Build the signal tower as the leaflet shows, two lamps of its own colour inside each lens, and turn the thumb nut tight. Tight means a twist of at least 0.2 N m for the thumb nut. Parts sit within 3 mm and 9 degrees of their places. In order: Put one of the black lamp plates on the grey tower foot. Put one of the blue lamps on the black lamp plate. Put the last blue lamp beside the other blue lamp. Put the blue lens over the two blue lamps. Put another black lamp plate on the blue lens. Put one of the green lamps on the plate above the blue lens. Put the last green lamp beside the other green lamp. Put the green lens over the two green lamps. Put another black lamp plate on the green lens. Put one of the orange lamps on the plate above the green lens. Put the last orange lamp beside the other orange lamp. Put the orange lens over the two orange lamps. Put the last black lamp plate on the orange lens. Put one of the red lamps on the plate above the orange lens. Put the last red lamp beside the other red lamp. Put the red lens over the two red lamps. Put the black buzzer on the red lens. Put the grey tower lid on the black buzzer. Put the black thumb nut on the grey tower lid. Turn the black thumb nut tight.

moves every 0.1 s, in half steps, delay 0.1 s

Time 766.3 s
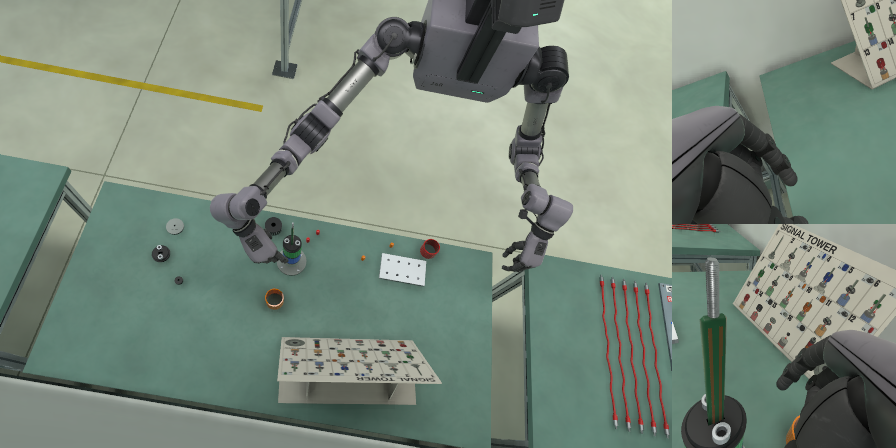C565 R491814369529593521549504413048t515503625i524588626m505544574r489540566l473538559e513770441 L673824368470595506507496600014t515474625i522433626m505457574r489460566l473463559e699811464

R564492463502502496500t500510500i499490500
R585488451504502495500t500510500i499489500
R597486444t500509500i499490500
R597486441504502495500t500508500i499490500
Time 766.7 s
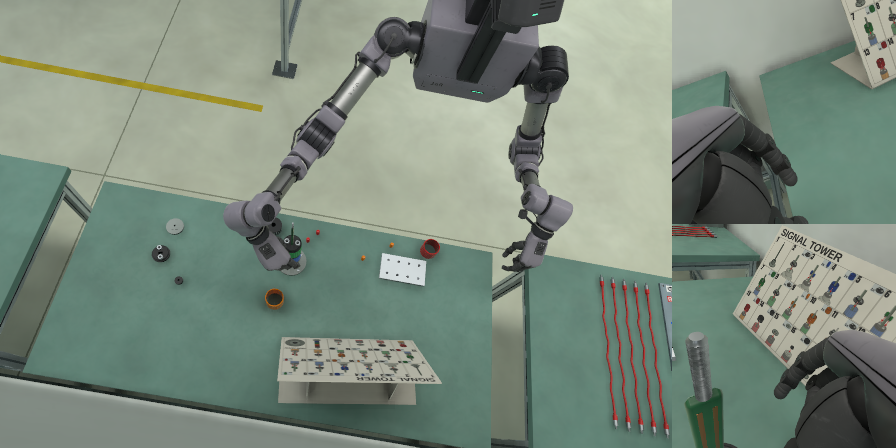C565 R506812361532592522548504413030t515514625i523575626m505544574r489540566l473538559e522773436 L673824368470595506507496600014t515474625i522433626m505457574r489460566l473463559e699811464

R595486445504502495500t500507500i500495500
R595486445505502497500i500499500
R598486443503502498500t500504499i499493499m500500499r500500499
R598488443502502496500t500501500i500498500m500500501r500499500
